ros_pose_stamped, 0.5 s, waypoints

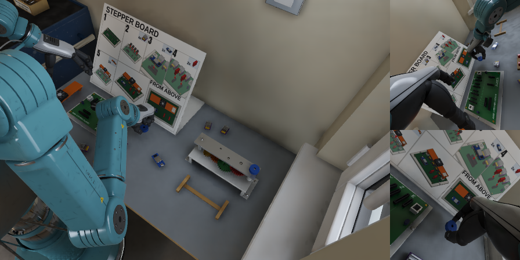R 350 -260 41, 0 0 -100, 94 -34 0, 13, tips 15 27 124, 15 66 125, 7 44 64. L 367 -15 180, 0 0 -100, -59 80 0, 96, tips 15 12 123, 21 -106 124, 4 -106 125. Base. Camera -119 -539 786, 57 12 -81, 31 -95 7
right_pose: {position: {x: 0.3504, y: -0.2599, z: 0.0407}, orientation: {x: -0.818, y: -0.575, z: 0.002, w: 0.000}}
right_gripper: {position: 0.0128}
right_thumb: {thumb_x: 0.0150, thumb_y: 0.0274, thumb_z: 0.1242}
right_index: {index_x: 0.0153, index_y: 0.0661, index_z: 0.1254}
right_middle: {middle_x: 0.0065, middle_y: 0.0442, middle_z: 0.0636}
left_pose: {position: {x: 0.3668, y: -0.0148, z: 0.1797}, orientation: {x: -0.312, y: 0.950, z: -0.001, w: 0.001}}
left_gripper: {position: 0.0960}
left_thumb: {thumb_x: 0.0152, thumb_y: 0.0120, thumb_z: 0.1231}
left_index: {index_x: 0.0212, index_y: -0.1056, index_z: 0.1242}
left_middle: {middle_x: 0.0041, middle_y: -0.1062, middle_z: 0.1253}
base: {forward: 0.0000, left: 0.0000, turn_left: 0.000}

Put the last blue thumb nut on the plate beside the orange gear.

right_pose: {position: {x: 0.3407, y: -0.2947, z: 0.1007}, orientation: {x: -0.785, y: -0.619, z: 0.001, w: 0.000}}
right_gripper: {position: 0.0000}
right_thumb: {thumb_x: 0.0155, thumb_y: 0.0360, thumb_z: 0.1223}
right_index: {index_x: 0.0166, index_y: 0.0569, index_z: 0.1231}
right_middle: {middle_x: 0.0065, middle_y: 0.0446, middle_z: 0.0629}
left_pose: {position: {x: 0.3667, y: -0.0147, z: 0.1801}, orientation: {x: -0.315, y: 0.949, z: -0.001, w: -0.001}}
base: {forward: -0.0002, left: 0.0002, turn_left: 0.000}
